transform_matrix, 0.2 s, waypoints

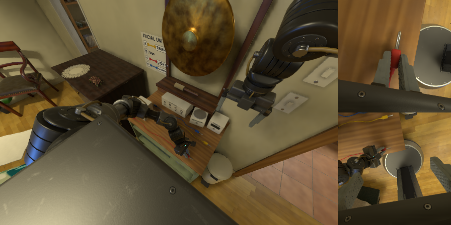R 457 10 467, 0 0 -100, 0 -100 0, 110. L 379 101 32, 0 -50 -87, -100 0 0, 14. Base. Camera 110 47 798, 49 38 -78, 61 -79 0
right matrix: 1.000 0.000 0.000 0.457 0.000 -1.000 -0.001 0.010 0.000 0.001 -1.000 0.467; gripper: 0.110
left matrix: 0.004 -1.000 -0.001 0.379 -0.865 -0.003 -0.501 0.101 0.501 0.003 -0.865 0.032; gripper: 0.014
base: 0.000 0.000 0.000

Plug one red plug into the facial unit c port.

right matrix: 1.000 0.000 0.000 0.457 0.000 -1.000 -0.001 0.009 0.000 0.001 -1.000 0.467
left matrix: 0.065 -0.997 0.034 0.386 -0.863 -0.073 -0.500 0.072 0.502 0.003 -0.865 0.044; gripper: 0.000
